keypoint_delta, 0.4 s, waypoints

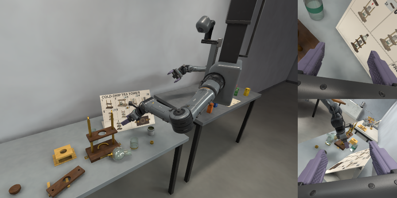R 226 383 1284, -57 9 -82, -66 -65 38, 81. L -133 616 933, -71 67 20, 28 0 96, 83. Base. Camera 757, 2 42 90, 100 -5 0

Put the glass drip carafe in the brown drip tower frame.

R499500501 L369484536442493416539491412 B500500500
